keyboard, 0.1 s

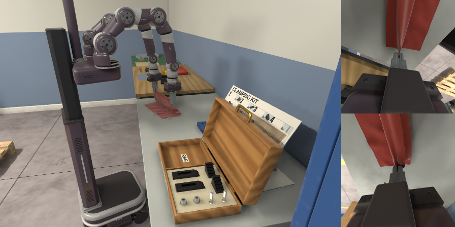R 6 479 1263, -1 100 0, 89 1 46, 3. L -118 476 1490, 1 100 0, -89 1 -47, 2. Base. Camera 572, -1 40 91, 100 1 0

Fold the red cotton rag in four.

R> a9 f8 s5 q1 z2 L> a9 f8 s6 q1 x2
